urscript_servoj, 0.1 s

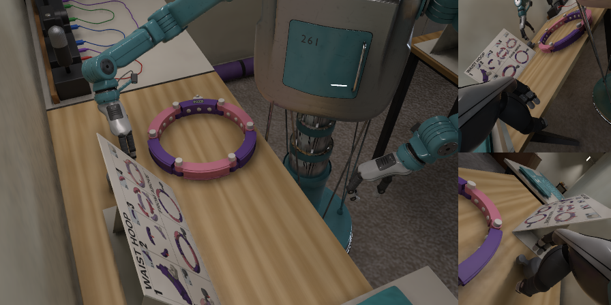R joints -5 49 15 91 79 -70 -56, 384 -462 98, -1 -1 -100, 74 67 -1, 72, tips 15 3 124, 21 90 125, 5 90 126. L joints 67 64 -96 123 65 -34 -7, 350 174 118, 0 0 -100, -37 93 0, 32, tips 15 -23 124, 22 -70 126, 4 -71 126. Torso joints 355. Base. Camera 1074 71 897, -67 -23 -70, -33 94 0
servoj([-0.0860, 0.8619, 0.2698, 1.5873, 1.3854, -1.2267, -0.9827]) # right
rq_move(64) # right
set_thumb([0.015, 0.003, 0.124]) # right
set_index([0.021, 0.090, 0.125]) # right
set_middle([0.005, 0.090, 0.126]) # right
servoj([1.1675, 1.1167, -1.6789, 2.1417, 1.1393, -0.5988, -0.1148]) # left
rq_move(169) # left
set_thumb([0.015, -0.023, 0.124]) # left
set_index([0.022, -0.070, 0.126]) # left
set_middle([0.004, -0.071, 0.126]) # left
set_torso([0.355])
set_base([0.000, 0.000, 0.0000])

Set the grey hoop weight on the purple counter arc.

servoj([0.1348, 0.8666, 0.1206, 1.4019, 1.4090, -1.2750, -1.0982]) # right
set_index([0.021, 0.091, 0.125]) # right
servoj([1.1674, 1.1169, -1.6792, 2.1411, 1.1410, -0.5976, -0.1164]) # left
set_middle([0.004, -0.070, 0.126]) # left
set_base([0.000, 0.000, -0.0004])
